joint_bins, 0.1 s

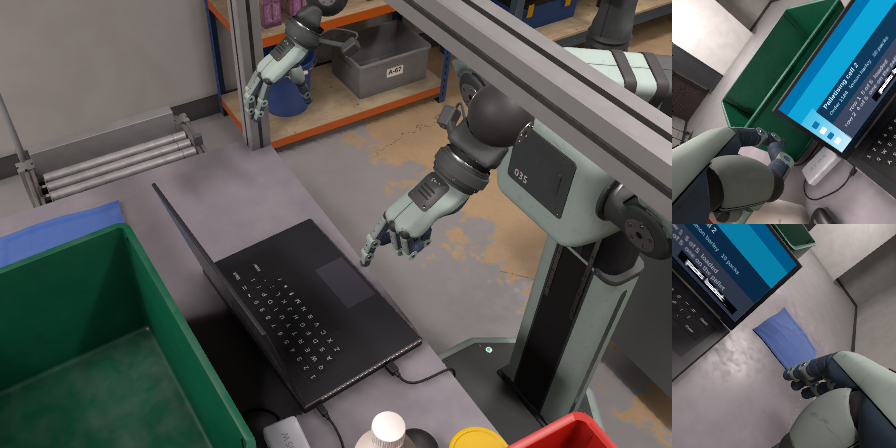R joints 169 34 34 99 56 -29 -33, 496 -264 1256, 0 0 -100, 100 0 0, 81, tips 13 -10 103, 18 89 104, 3 90 105, -11 90 102. L joints 168 9 25 80 38 -48 -20, 535 175 1323, 0 0 -100, -100 1 0, 0, tips 28 -66 79, 24 -92 102, 4 -34 54, -9 -32 50. Torso joints 759. Camera 887 635 1932, -34 -63 -70, -87 49 0

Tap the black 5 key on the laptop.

128 128 128 128 128 128 128 255 128 128 128 128 128 128 128 128 128 128 128 128 124 128 130 130 126 131 128 0 128 128 128 128 128 128 128 128 128 128 128 128 128
